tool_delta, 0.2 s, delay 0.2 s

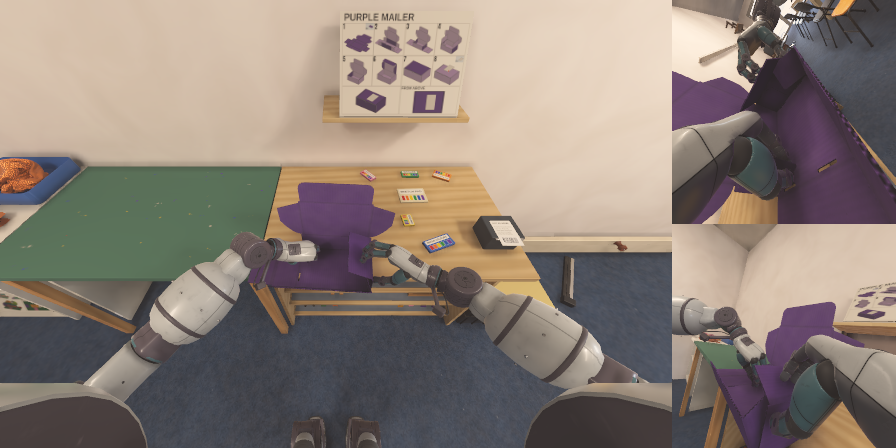R 112 650 362, -69 71 18, -46 -61 65, 58, tips 20 20 153, 30 94 154, 6 103 154. L -105 718 451, 3 89 46, -98 11 -15, 0, tips 23 -47 152, 31 -64 153, 7 -63 154. Base. Head 0 50. Camera 1543, 0 77 64, 100 0 0

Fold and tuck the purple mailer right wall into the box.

R502494493477505483513t501493500i500508500m500500500 L509500512499501501500t502471487i498517492m500509495 B500500500
